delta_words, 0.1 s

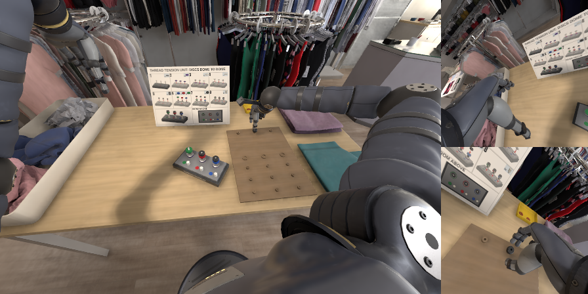R 161 454 568, 0 100 0, 2 0 100, 35, tips 15 22 125, 23 72 126, 6 72 125, -10 41 66, -21 40 59. L -305 166 391, 0 100 0, 47 0 -88, 96, tips 15 12 123, 21 -106 124, 4 -106 125, -13 -107 122, -28 -104 102. Base. Camera 543, 0 74 67, 100 0 0

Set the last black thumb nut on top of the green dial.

R right 11 down 4 away 13 ccw 7 open 1t500500500i500500500m500500500r500500499l500500500 L right 0 B500500500
